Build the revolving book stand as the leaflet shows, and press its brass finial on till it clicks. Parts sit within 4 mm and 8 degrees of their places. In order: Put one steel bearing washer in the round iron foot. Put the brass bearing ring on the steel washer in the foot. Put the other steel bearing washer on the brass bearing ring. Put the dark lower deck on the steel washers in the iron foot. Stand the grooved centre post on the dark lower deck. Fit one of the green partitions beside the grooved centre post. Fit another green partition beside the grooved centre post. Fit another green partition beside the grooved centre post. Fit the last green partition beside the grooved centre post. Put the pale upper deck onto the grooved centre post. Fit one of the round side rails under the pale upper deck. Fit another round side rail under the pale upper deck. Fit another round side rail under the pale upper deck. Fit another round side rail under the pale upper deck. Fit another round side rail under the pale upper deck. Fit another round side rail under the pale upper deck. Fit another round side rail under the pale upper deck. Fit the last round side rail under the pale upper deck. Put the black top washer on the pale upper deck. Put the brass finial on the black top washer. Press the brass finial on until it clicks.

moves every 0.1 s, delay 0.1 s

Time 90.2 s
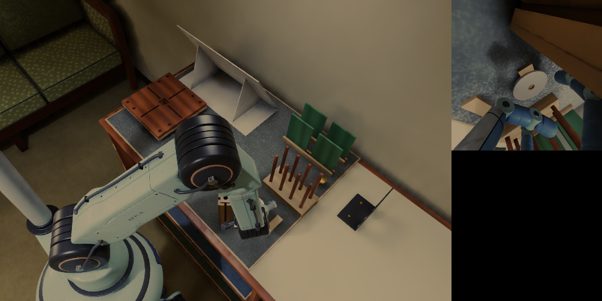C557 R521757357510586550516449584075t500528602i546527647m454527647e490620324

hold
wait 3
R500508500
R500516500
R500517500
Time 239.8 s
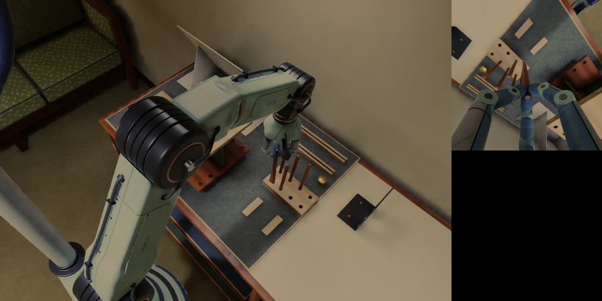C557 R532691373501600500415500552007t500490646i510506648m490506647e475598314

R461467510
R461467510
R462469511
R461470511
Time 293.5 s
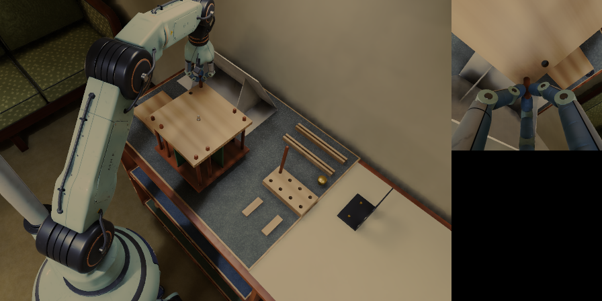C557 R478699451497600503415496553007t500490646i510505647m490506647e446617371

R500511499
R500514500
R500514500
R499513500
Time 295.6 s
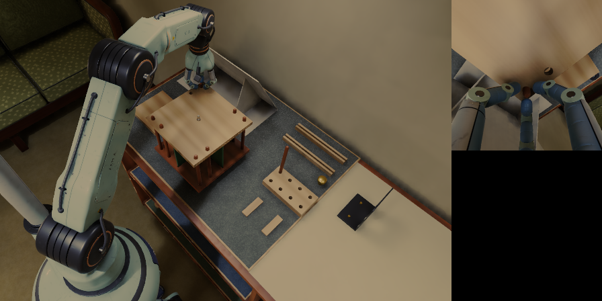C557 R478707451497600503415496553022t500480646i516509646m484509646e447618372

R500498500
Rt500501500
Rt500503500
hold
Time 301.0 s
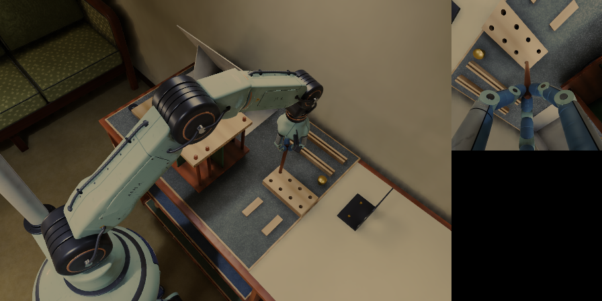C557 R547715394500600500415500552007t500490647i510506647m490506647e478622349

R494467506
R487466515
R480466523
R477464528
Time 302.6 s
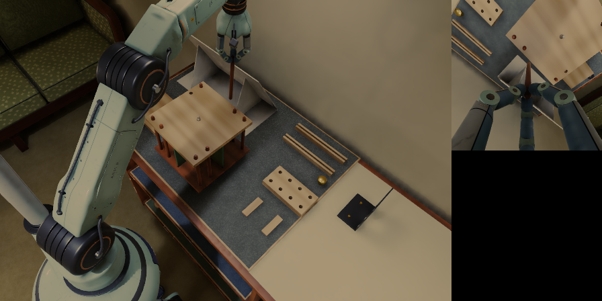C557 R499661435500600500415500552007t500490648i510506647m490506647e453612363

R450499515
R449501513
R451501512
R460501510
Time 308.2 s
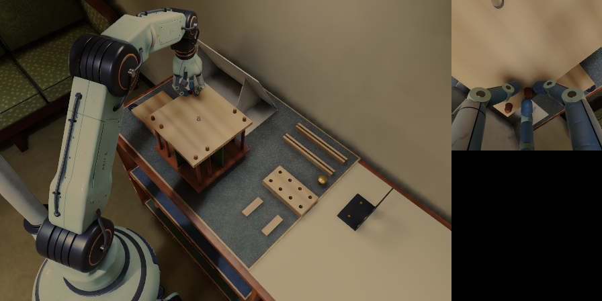C557 R470707443502600497415504552023t500481647i517510646m483510646e441612368

Rm502499500
R500498500
R500498500
R500498500
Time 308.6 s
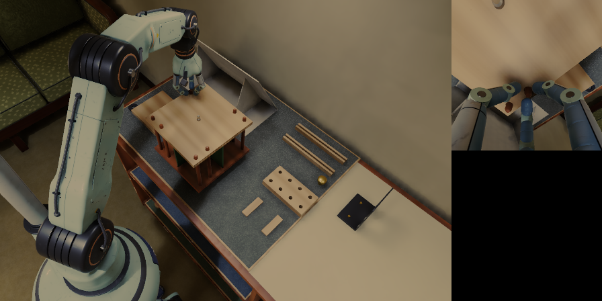C557 R470706443502600497415504552020t500482647i515509646m485509646e441612368

hold
hold
hold
R493489504500500501500
R485480509501501502500
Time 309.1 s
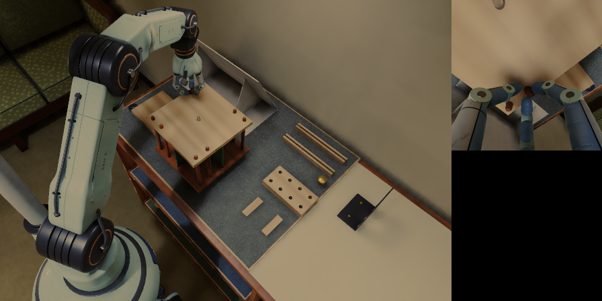C557 R469706443502600497415503552020t500482647i515509646m485509646e441612368

R472490515502502503500
R461509520502502505500
R458523522503502507500
R459529520503503507500
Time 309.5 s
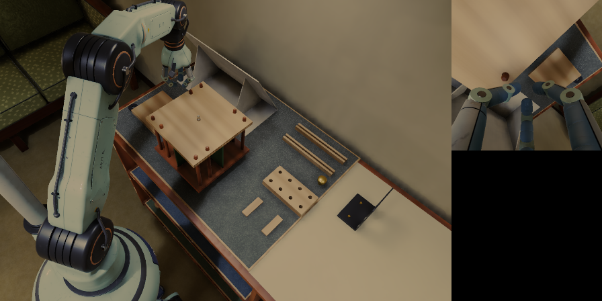C557 R458703449498600499416498554020t500482647i515509646m485509646e437612370

R461533517503504508500
R462536516503504508500
R463536515503505508500
R463537515502505509500
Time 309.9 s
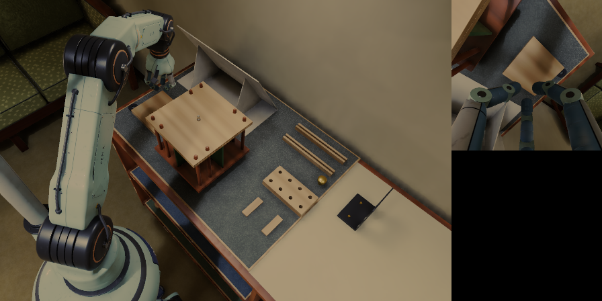C557 R440717457487599503420488558020t500482647i515509646m485509646e434618377

R463538515502505509500
R464538515502506508500
R463538515501506507500
R464538514501506506500
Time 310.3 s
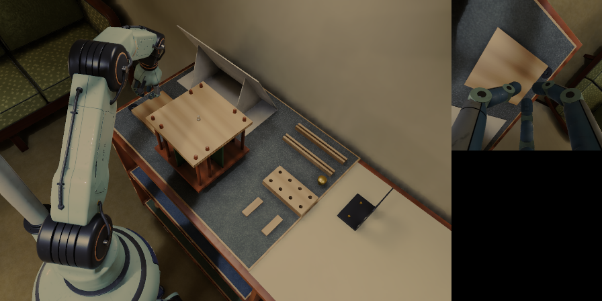C557 R424733464476597507427477564020t500482647i515509646m485509646e430628385

R464539514501506506500
R465537514500505505500
R471531512500504503500
R479523509501502502500
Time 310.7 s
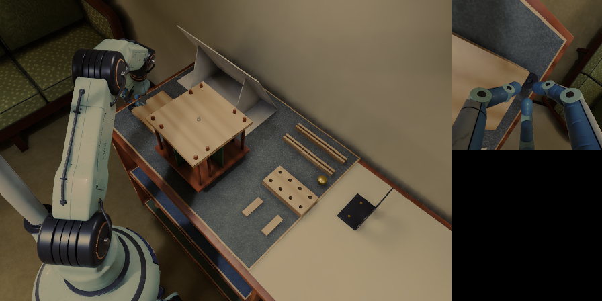C557 R408749470469595509434472570020t500482647i515509646m485509646e425640393

R489511504
hold
R500500500
hold
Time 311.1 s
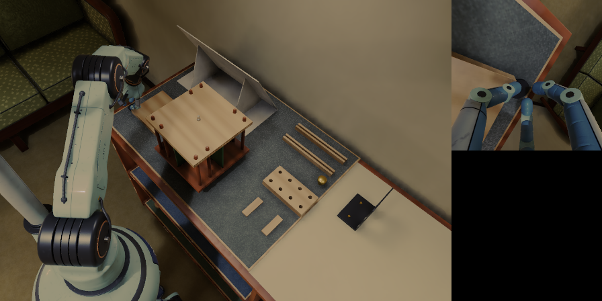C557 R402755472468594510436470571020t500482647i515509646m485509646e422645395

Rt500511499i510505500m507496500
Rt500523489i511506501
Rt500528481i512507501
Rt500526478i513508501
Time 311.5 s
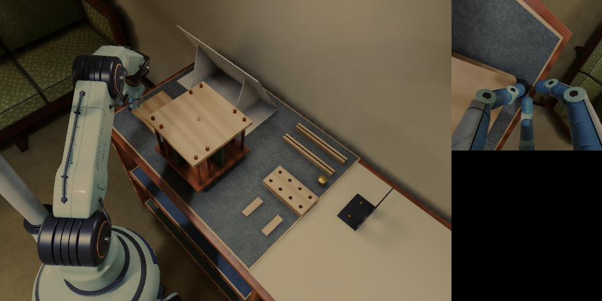C557 R402756472467594510436470571014t500493644i522512647m489507647e422645395

Rt500521476i513507501
Rt500517479i513507500
Rt500511484i513507499
Rt500505487i511506499
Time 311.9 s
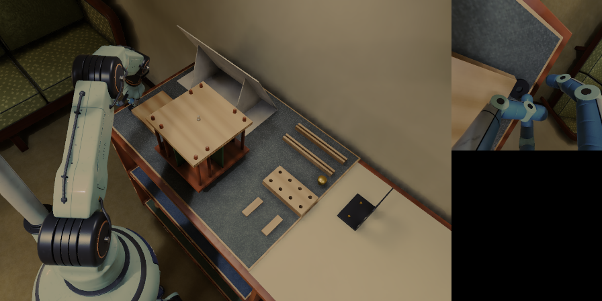C557 R402755472467594510436470571035t500524615i536521648m491505647e422645395

Rt500501495
Rt500499497
Rt500499497
hold
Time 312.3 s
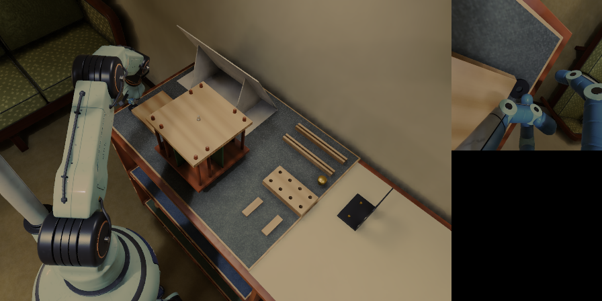C557 R402755472467594510436470571045t500528601i547527647m491505647e422645395

Rt500500496
R500501500
R502509502
R503517503
R501518501
R499513499t500500501
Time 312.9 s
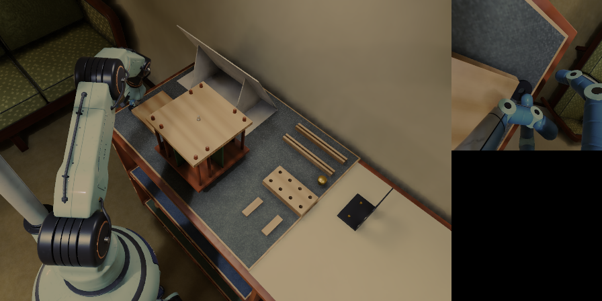C557 R403760473467594510436470571045t500528599i547527647m491505647e422649397

R494507495
R490503491t500500502m499499501
R486503486m497498502
R484503483499500500500t500500502m495498503
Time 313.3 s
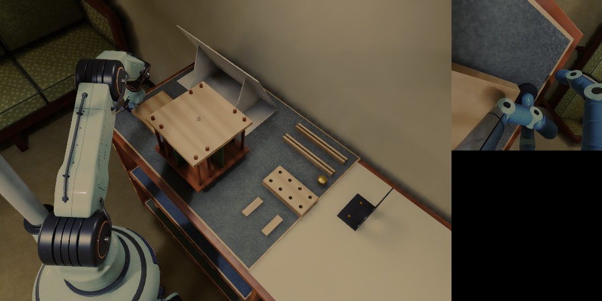C557 R401762471467594511436470571045t500528600i547527647m493506646e421649396

R487503480m493497503
R490503477499500500500m492496503
R492503477m494496501
R493505478m500494499
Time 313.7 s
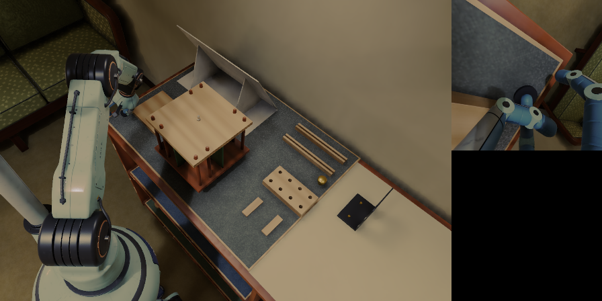C557 R396761462468594511437470571050t500528602i547527647m485508650e419640393

R495506485m509490494
hold
hold
Rm505493497
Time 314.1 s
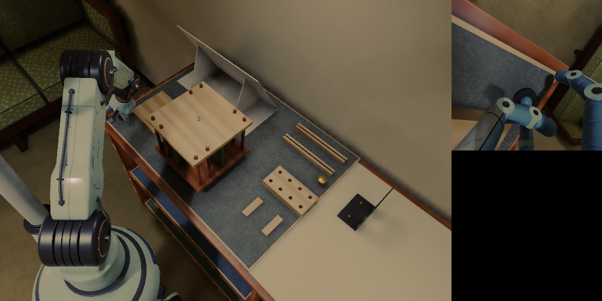C557 R394762458468594511436470571048t500528602i547527647m488506647e418639392

R500502498m503495498
Rm502495498
hold
hold
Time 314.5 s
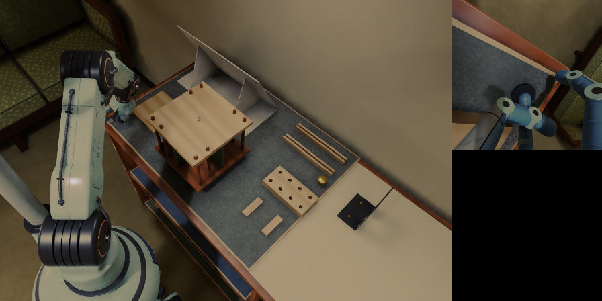C557 R394762458467594510436470571043t500528602i547527647m493500644e418639392

hold
hold
hold
R500490500
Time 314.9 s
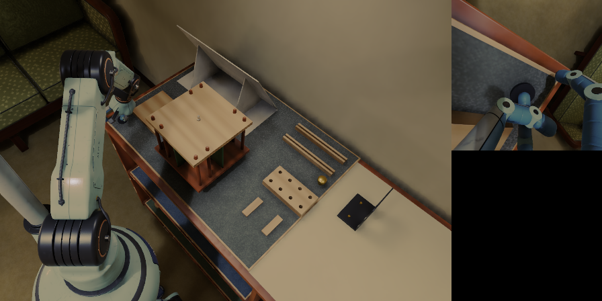C557 R394763458467594510436470571043t500528602i547527647m494499644e418639392

R500479500
R500476500
R500480500
R500489500
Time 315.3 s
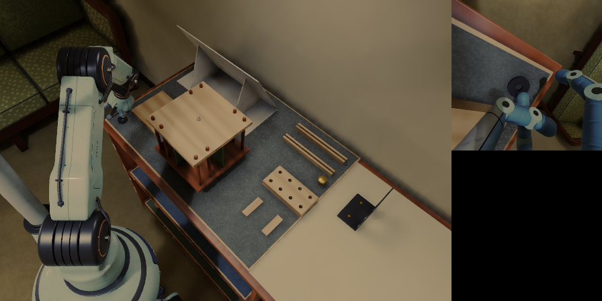C557 R394756458467594510436470571044t500528602i547527647m493498643e418634390

hold
R500500500
hold
Rt500500501
Rt500492515i504503500m491506504
Rt500460542i511507502m470520510
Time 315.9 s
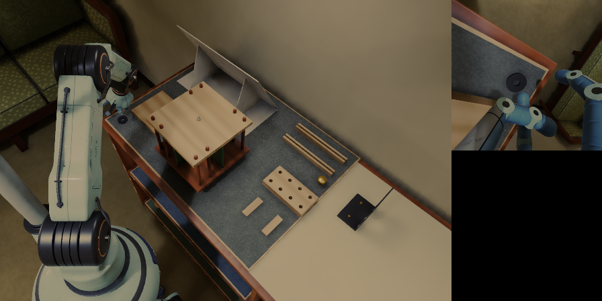C557 R394753458467594510436470571044t500528603i547527647m493498644e418633389

Rt500419546i519511501m450534507
Rt500405526i519511499m447536499
Rt500434505i513507498m462525494
Rt500468495
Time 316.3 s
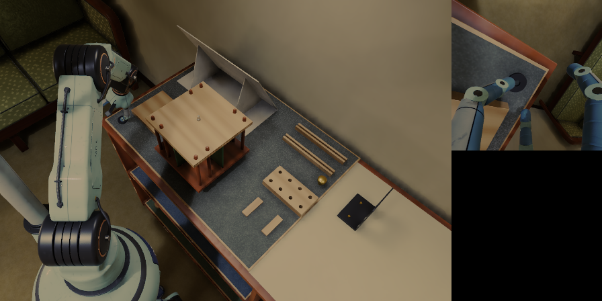C557 R394753458467594510436470571104t500454653i565537648m449528653e418633389

Rt500487496m492505496
hold
Rm499501499
hold
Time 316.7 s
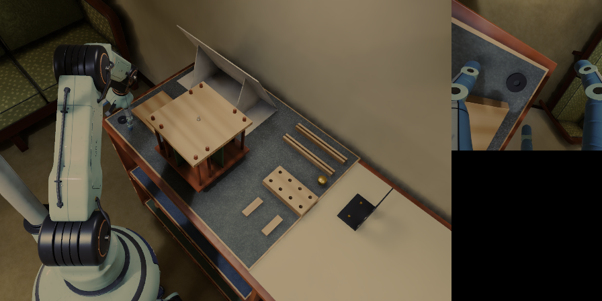C557 R394753458467594510436470571142t500420647i571540647m429540647e418633389

R500500500500499499500t500505500i495497500m506497500
R499500501499496494500t500513500i490494500m511494500
R498501502498492489500i490495500m510494500
R497505504497487483500t500509499i491495499m509495499
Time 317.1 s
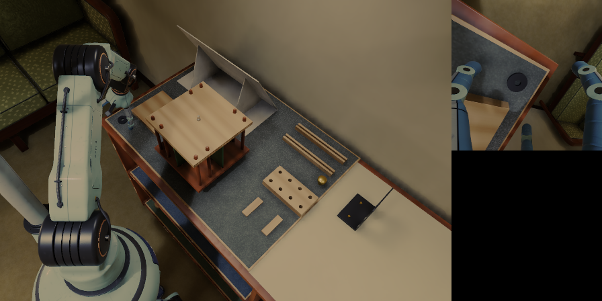C557 R394753458473596508432475569129t500428647i563536647m437536647e415633389

R498509506497486481500t500506500i491495500m510494500
R499510506497488483500t500505500i490495500m510494500
R500508504498492487500t500505500i490494500m511494500
R500505502500495493500t500506500i490494500m510494500
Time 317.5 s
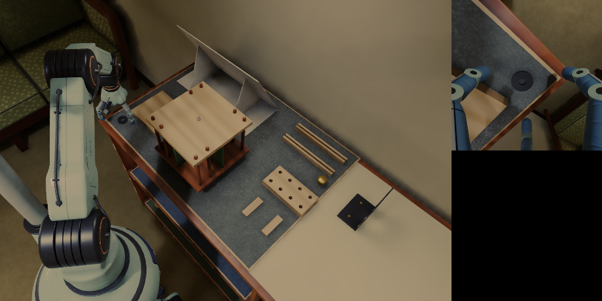C557 R394756459494600501417494556109t500435647i554531647m447530647e409639392

R500502501500498497500t500508500i490494500m510494500
R500500500t500509500i490494499m511494497
Rt500509500i490494495m510494493
Rt500508500i490494491m511494489
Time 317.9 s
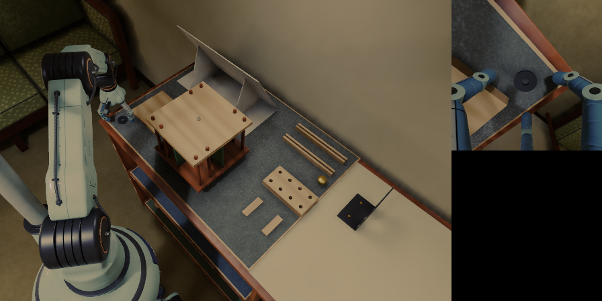C557 R394757460500600500415500553080t500446647i540523646m462522645e407641392

Rt500508500i490494487m505497494
Rt500511494i496498494m504498494
Rt500512491i497498495m503498496
Rt500511488
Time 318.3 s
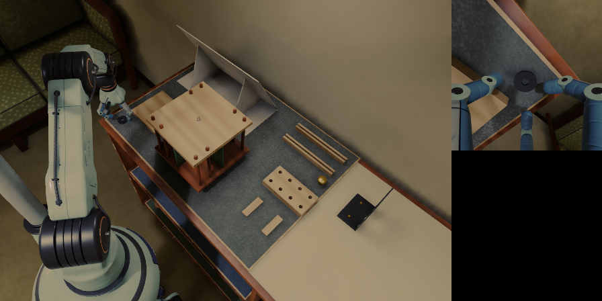C557 R394757460500600500415500553059t500456646i529517635m470517637e407641392

Rt500508495i497498498m502499499
Rt500508500i490494495m510495495
Rt500498503i500500499m500500499
Rt500499497
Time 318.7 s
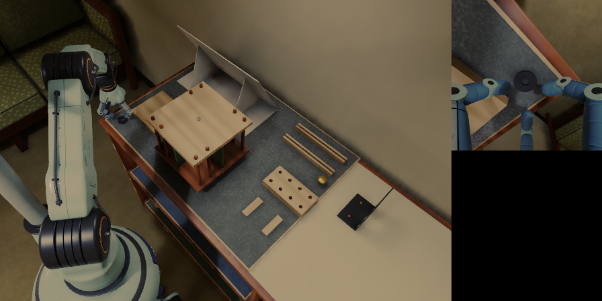C557 R394757460500600500415500553044t500468637i525514632m475515633e407641392

Ri505503502
R500501500t500501495
R501509498
R502520496
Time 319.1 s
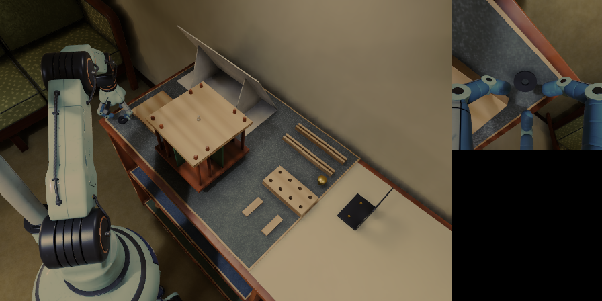C557 R394758460500600500415500553047t500468633i527515633m473516632e407641393

R501522497
R501517498
R500509499
hold
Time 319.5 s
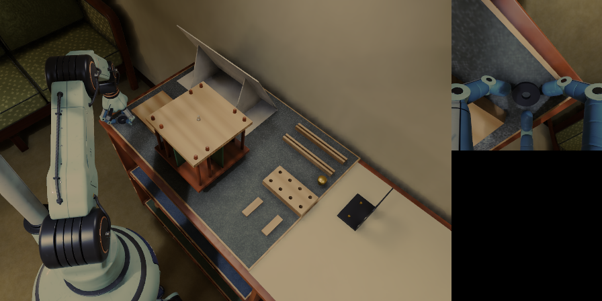C557 R395765459500600500415500553047t500468632i527516633m473516632e407645394

R500501500
hold
Rt500503500i497499500m503498500
Rt500504500i496498500m504498500
hold
Rt500505500i496498500m504498500
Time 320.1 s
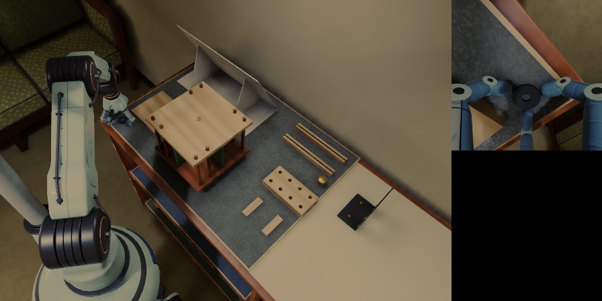C557 R395766458500600500415500553043t500470632i525515632m475515632e407645394

Rt500506500i496498500m504498500
Rm504498500
Rt500498500i499499500m501499500
Rt500500499i498498499m502499499
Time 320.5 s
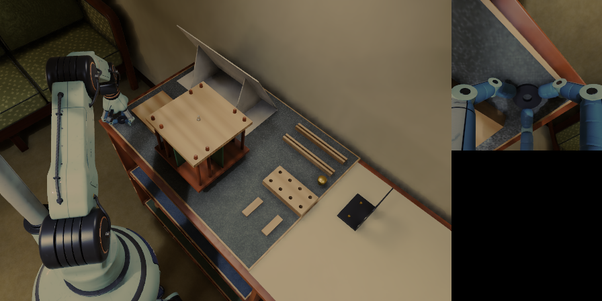C557 R395766458500600500415500553034t500476633i522513632m478513633e407645394

Rt500502499i496497498m504497498
Rt500503499
Rt500503499i495498498m504498498
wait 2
R500496500
R500490500
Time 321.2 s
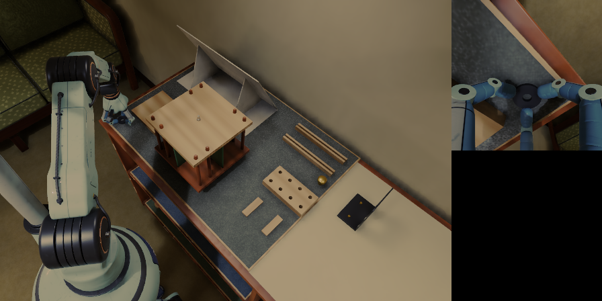C557 R395766458500600500415500553033t500475632i521512632m479512632e407645394

R501482499
R503475498t500504498i495497498m505497498
R510471495i495496497m506497497
R519467492t500505498i494496497
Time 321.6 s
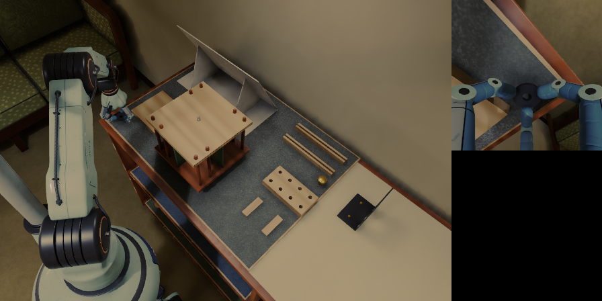C557 R396757458500600500415500552033t500475632i521512632m479512632e408637391

R526463488m507496496
R529461486i493496496
R531460486t500505497
R531460486
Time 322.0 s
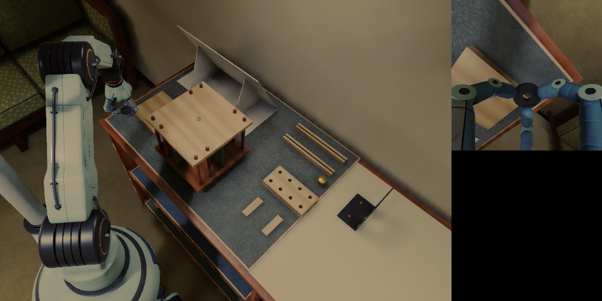C557 R407741453500600500415500553033t500475632i521512632m480512632e415623383

R531460486
R531460486
R531462484
R533463484
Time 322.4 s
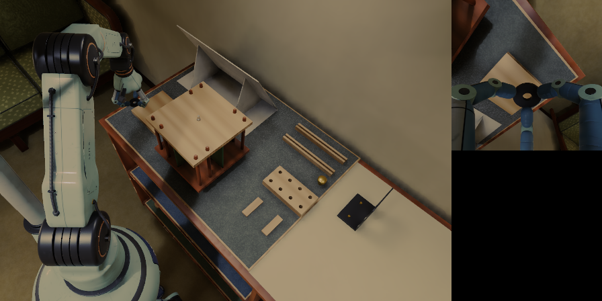C557 R421724447500600501415500553033t500475632i521512632m480512632e422612372

R534464483
R535467481
R537470480
R538474479
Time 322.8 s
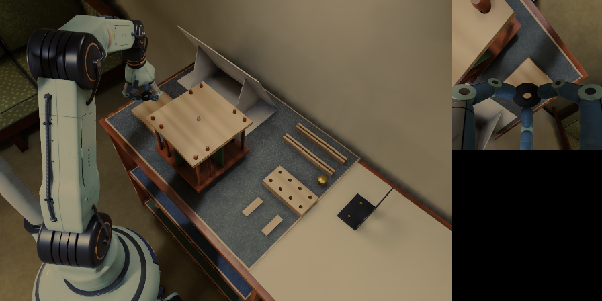C557 R436709439500600501415500552033t500475632i521512632m480512632e428603361

R540479476
R542484474
R542490473
R543494472
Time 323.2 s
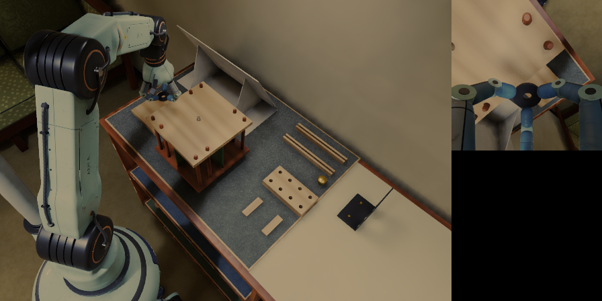C557 R451701430500600501415500553033t500475632i521512632m480512632e432599354

R543496473
R541496474
R533496479
R525496485
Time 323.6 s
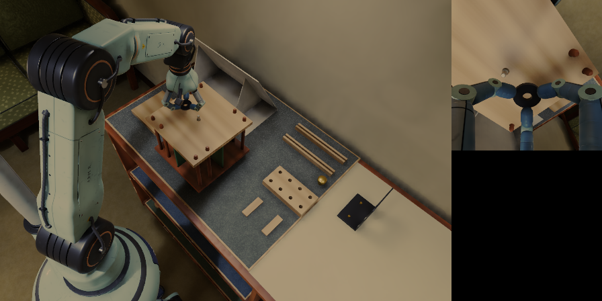C557 R470699418500600500415499552033t500475632i521512632m480512632e438597347

R513497492
hold
hold
hold
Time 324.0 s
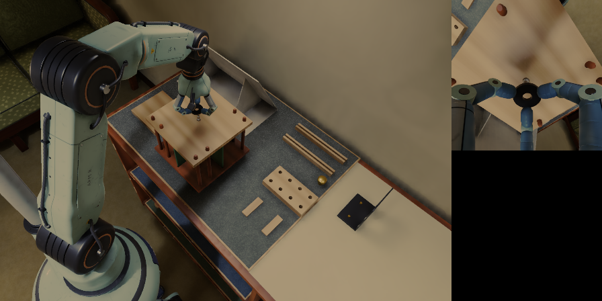C557 R477697414500600500415500552033t500475632i521512632m480512632e439596345

Rm506496497
R500502501
R502510502500500502500
R503518502500500504500
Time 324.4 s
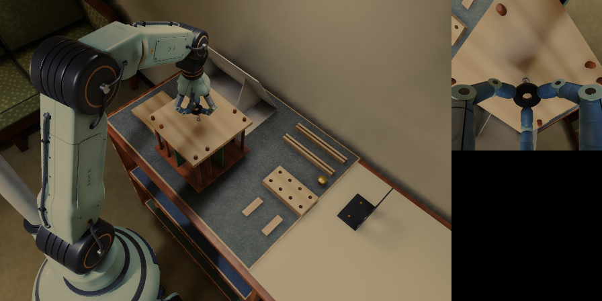C557 R477698414500600500415500552033t500475632i521512632m479512632e440597346

R503519502500500504500
R501516501
R501513500501500501500
R500511500
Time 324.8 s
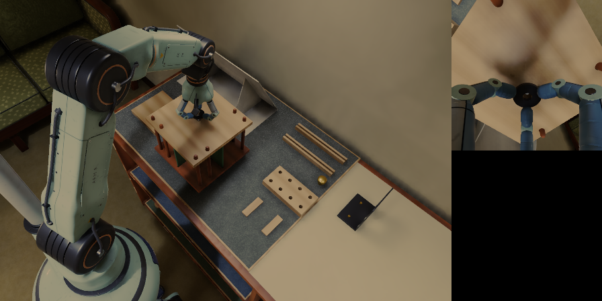C557 R477705415495600500415496552033t500475632i521512632m479512632e443599349

R500510500
R500509500
R500505500
hold
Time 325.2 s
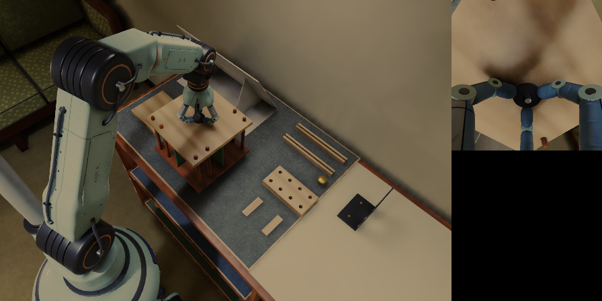C557 R477710415495600501415495552033t500475632i521512632m479512632e444600350

R500500500
hold
Rt500504498i495496497m505497497
Rt500501499i498499499m502499499
Rt500499500i501501500m499501500
Rt500497500i503502500m497502500
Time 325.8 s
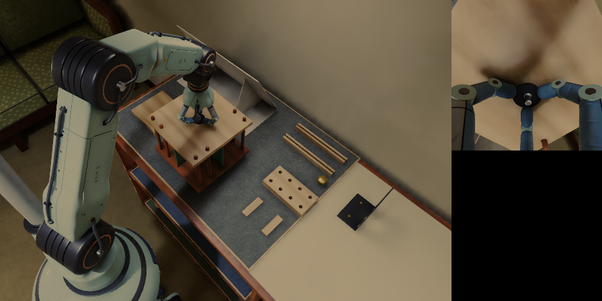C557 R477710415495600501415495552033t500475632i521512632m480512632e444600350

Rt500494501i505503500m495503500
Rt500493501i506503501m493504501
Rt500495501
Rt500497501i503502501
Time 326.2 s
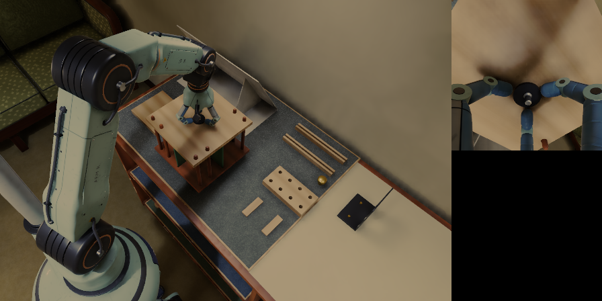C557 R477710415495600501415495552045t500469633i526515633m474515633e444600350

Ri502501501m498501501
R500499500
R500498500
hold
hold
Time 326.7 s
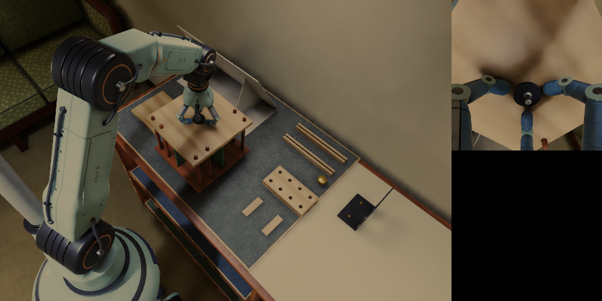C557 R477710415495600501415495552050t500467634i528516634m472517634e444600350

hold
R500490500
R500480500
R499479500
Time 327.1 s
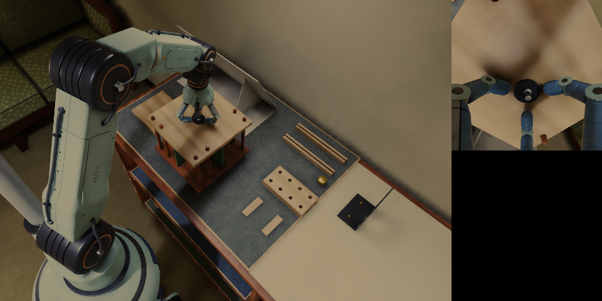C557 R477705415495600501415495552050t500467634i528517634m472517634e443599349

R499483500
R500490500
hold
hold
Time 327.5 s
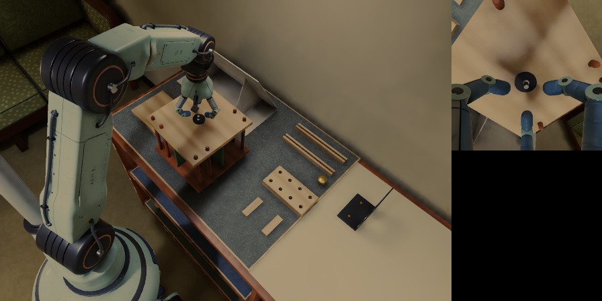C557 R477700415495600501415495552050t500467634i528517634m472517634e442598347

hold
Rt500498502i502501502m498501502
Rt500489508i511506509m489506509
Rt500470514i526515514m474515514
Rt500461510i536521510m464520510
Rt500464503i531518503m469517503
